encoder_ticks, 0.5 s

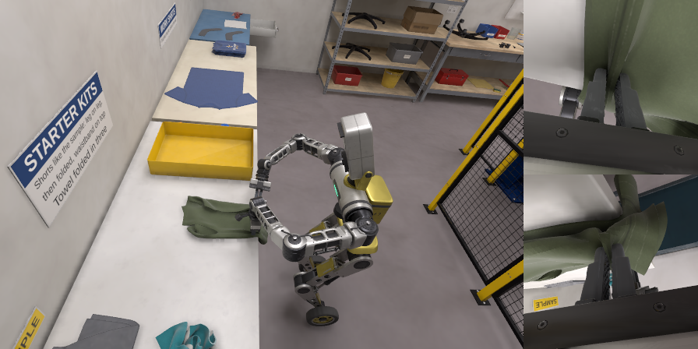R joints 58 58 -70 107 -77 48 -45, 447 -118 853, 16 73 -67, -98 21 0, 5. L joints 87 17 -100 85 -92 79 -111, 465 37 817, 0 0 -100, 2 -100 0, 12. Torso joints 346. Base. Camera 584 882 2010, -10 -72 -68, -99 4 11
2703,2705,1253,3260,1175,2595,1541,5,3039,2244,909,3011,1003,2943,787,12,346,0,0,2048

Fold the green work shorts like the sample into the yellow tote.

2704,2705,1253,3259,1175,2596,1542,7,3035,2242,908,3004,1006,2944,781,4,346,0,0,2048
